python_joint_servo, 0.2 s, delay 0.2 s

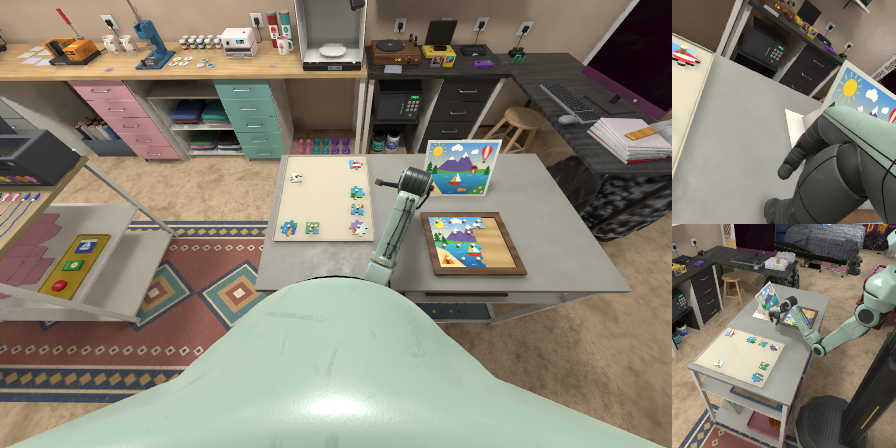R joints 26 21 107 -2 -89 1, 631 -265 90, 2 -2 -100, 88 -47 3, 14, tips 20 33 148, 21 79 150, 8 52 90, -14 48 80. Torso joints 586. Base. Head 0 57. Camera 99 -18 754, 54 1 -84, 0 -100 -1
arm.servo_j([0.451, 0.373, 1.864, -0.036, -1.556, 0.019])
arm.gripper.move(0.014)
arm.move_thumb(0.020, 0.033, 0.148)
arm.move_index(0.021, 0.079, 0.150)
arm.move_middle(0.008, 0.052, 0.090)
arm.move_ring(-0.014, 0.048, 0.080)
torso.move(0.586)
base.move(0.000, 0.000, 0.000)
head.move(0.000, 1.000)

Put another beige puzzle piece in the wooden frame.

arm.servo_j([0.317, 0.444, 1.795, -0.018, -1.572, 0.002])
